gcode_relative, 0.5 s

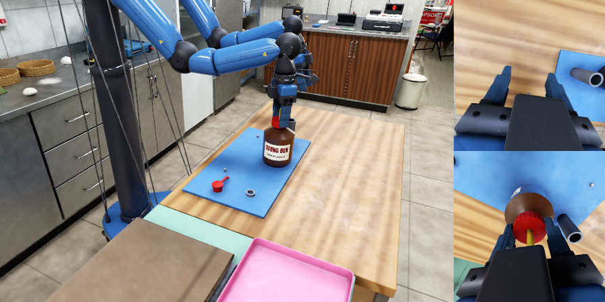R 636 -189 162, 0 0 -100, -50 87 0, 52. L 677 111 184, 34 -6 -94, -18 -98 0, 60. Base. Camera 764 -1118 578, -27 82 -50, 95 32 1

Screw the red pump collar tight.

T1 G91 G1 X-0.1 Y0.2 Z0.4 A0.1 B0.0 C-12.7 S67.3
